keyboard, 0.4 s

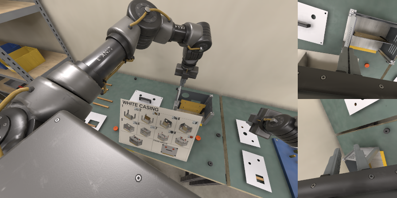R 489 477 259, 33 75 58, -36 67 -65, 29. L 199 467 492, 1 100 4, 95 0 -30, 1. Base. Camera 732, 0 78 63, 100 0 0

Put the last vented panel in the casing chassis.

L> f7 w3 k1 x1
